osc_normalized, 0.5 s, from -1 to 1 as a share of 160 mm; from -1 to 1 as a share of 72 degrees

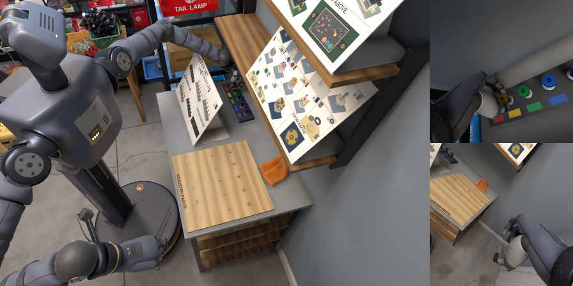R 442 -300 352, 0 0 -100, 76 65 0, 11, tips 17 28 107, 17 66 108, 6 43 74, -10 40 66, -21 39 60. L 418 696 68, -10 -10 -99, -70 -70 14, 19, tips 16 -30 124, 23 -64 125, 6 -65 125, -9 -40 61, -21 -40 55. Base. Camera 661 -401 1082, -19 55 -81, 95 31 -1

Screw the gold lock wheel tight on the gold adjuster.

[0.000, 0.000, 0.000, 0.000, 0.000, 0.000, 0.76, 0.000, 0.000, 0.000, 0.000, 0.000, 0.000, 0.000, 0.000, 0.000, 0.000, 0.000, 0.000, 0.000, 0.000, 0.000, 0.004, -0.002, 0.001, -0.001, 0.003, -0.476, 0.90, -0.008, 0.045, 0.013, 0.004, -0.028, 0.009, 0.002, -0.025, 0.008, -0.004, -0.008, -0.015, -0.004, -0.001, -0.014, 0.000, 0.000, 0.000]
